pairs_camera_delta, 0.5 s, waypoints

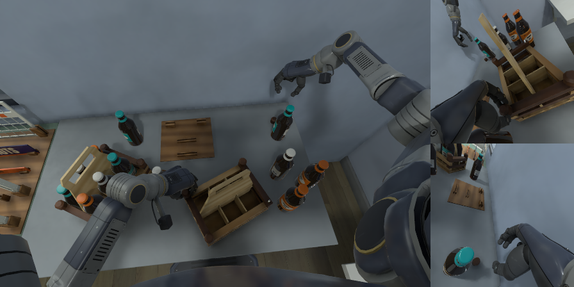R 263 -194 780, 0 50 87, -89 -39 23, 36, tips 15 21 124, 24 72 125, 6 72 125, -10 40 66, -22 39 59. L -94 156 675, 0 50 87, -79 53 -30, 20, tips 15 -27 125, 24 -62 126, 6 -62 125, -10 -43 56, -22 -42 51. Base. Head -6 60. Camera 774, 0 -50 -87

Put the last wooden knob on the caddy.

R: position x=-1 y=+14 z=+25 thumb thumb_x=+0 thumb_y=+0 thumb_z=+0 index index_x=+0 index_y=+0 index_z=+0 middle middle_x=+0 middle_y=+0 middle_z=+0 ring ring_x=+0 ring_y=+0 ring_z=+0 little little_x=+0 little_y=+1 little_z=+0 | L: position x=+0 y=-1 z=-2 rotation rx=+0.1 ry=+0.0 rz=+0.0 grip=-15 thumb thumb_x=+2 thumb_y=-14 thumb_z=-4 index index_x=-2 index_y=+9 index_z=-3 middle middle_x=+0 middle_y=+3 middle_z=-1 ring ring_x=+0 ring_y=+1 ring_z=+0 little little_x=+1 little_y=+1 little_z=+1 | base forward=+0 left=+0 turn_left=+0.0 | head pan=-0.1 tilt=+0.0
